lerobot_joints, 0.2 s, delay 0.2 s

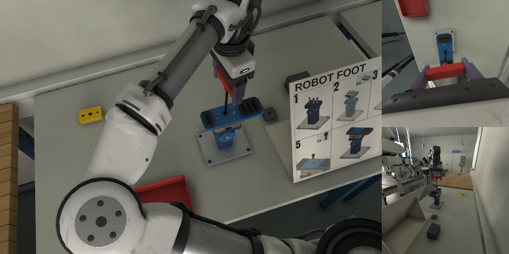R joints -50 114 70 113 -120 -97 -149, 629 -96 285, 1 0 -100, 98 -19 1, 75. Torso joints 605. Base. Camera 330 163 785, 45 -23 -86, -57 -82 -8
{"j1.pos": -49.7, "j2.pos": 114.0, "j3.pos": 69.9, "j4.pos": 112.7, "j5.pos": -119.8, "j6.pos": -97.5, "j7.pos": -148.6, "grip.pos": 69, "t1.pos": 604.8, "forward.pos": 0.0, "left.pos": 0.0, "turn_left.pos": 0.0}

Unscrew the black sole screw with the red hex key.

{"j1.pos": -46.9, "j2.pos": 107.5, "j3.pos": 66.1, "j4.pos": 112.5, "j5.pos": -115.9, "j6.pos": -104.0, "j7.pos": -100.8, "grip.pos": 60, "t1.pos": 605.5, "forward.pos": 0.1, "left.pos": 0.0, "turn_left.pos": 0.0}
